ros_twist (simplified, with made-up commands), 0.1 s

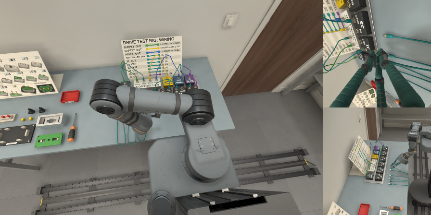R 442 231 93, 66 6 -75, -60 -55 -58, 17. Base. Head -8 62. Camera 3 161 907, 46 -7 -88, -14 -99 0

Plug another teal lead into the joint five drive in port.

twist: {linear: {x: -0.007, y: -0.048, z: 0.169}, angular: {x: 1.10, y: 0.49, z: -0.58}}
gripper: {position: 0.000}
cmd_vel: {linear: {x: 0.000, y: 0.000}, angular: {z: 0.00}}
head: {pan: 0.00, tilt: 0.00}
